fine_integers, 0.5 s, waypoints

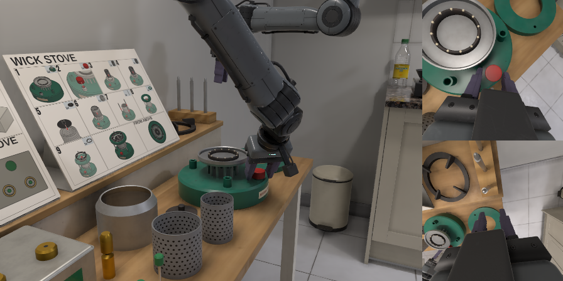R 470 -291 259, 14 1 -99, 7 -100 0, 32. L 185 33 73, 38 -43 -82, -75 -67 0, 45. Base. Camera -135 834 400, 48 -83 -27, -87 -50 0
46961,-29064,25887,-31248,-1075,-2152,3157,18527,3307,7344,25366,-11319,7994,4487,0,0,0

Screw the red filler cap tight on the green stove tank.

46915,-29092,25877,-31249,-1076,-2148,3157,18222,2252,7320,30205,1155,9555,4487,-14,11,0
